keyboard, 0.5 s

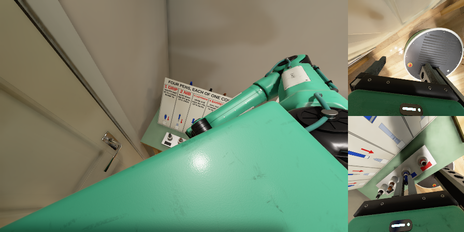R 102 722 248, -5 100 8, 60 9 -79, 11. L -294 971 -123, 0 100 0, 90 0 43, 110. Base. Head -26 60. Camera 1617, 0 87 50, 100 0 0

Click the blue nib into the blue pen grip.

R> r6 s1 x10
